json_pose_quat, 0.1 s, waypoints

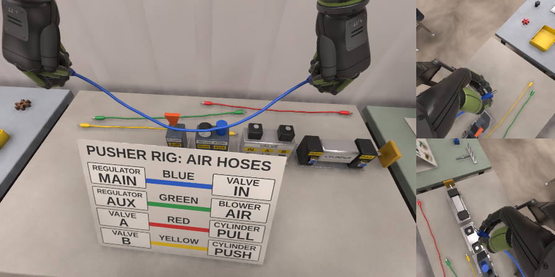R 430 -221 360, 50 2 -86, -75 -48 -45, 10, tips 16 35 124, 24 60 125, 7 60 125, -10 43 56, -22 42 51. L 445 267 373, 52 5 -86, 79 -43 45, 10, tips 15 -35 124, 25 -60 125, 4 -60 124, -10 -43 56, -22 -42 51. Base. Camera 97 -2 599, 61 -1 -79, -2 -100 0
{"right": {"position": [0.430, -0.221, 0.360], "rotation": [0.142, -0.832, 0.489, -0.219], "gripper": 0.010, "thumb": [0.016, 0.035, 0.124], "index": [0.024, 0.060, 0.125], "middle": [0.007, 0.060, 0.125], "ring": [-0.010, 0.043, 0.056], "little": [-0.022, 0.042, 0.051]}, "left": {"position": [0.445, 0.267, 0.373], "rotation": [0.123, 0.810, 0.521, 0.239], "gripper": 0.010, "thumb": [0.015, -0.035, 0.124], "index": [0.025, -0.060, 0.125], "middle": [0.004, -0.060, 0.124], "ring": [-0.010, -0.043, 0.056], "little": [-0.022, -0.042, 0.051]}, "base": [0.000, 0.000, 0.000]}

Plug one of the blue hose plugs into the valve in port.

{"right": {"position": [0.433, -0.207, 0.340], "rotation": [0.155, -0.848, 0.463, -0.205], "gripper": 0.000, "thumb": [0.019, 0.062, 0.112], "index": [0.021, 0.046, 0.120], "middle": [0.006, 0.047, 0.119], "ring": [-0.011, 0.043, 0.056]}, "left": {"position": [0.454, 0.277, 0.362], "rotation": [0.118, 0.797, 0.541, 0.241], "gripper": 0.000, "thumb": [0.017, -0.062, 0.112], "index": [0.023, -0.050, 0.121], "middle": [0.005, -0.045, 0.117], "little": [-0.021, -0.042, 0.051]}}
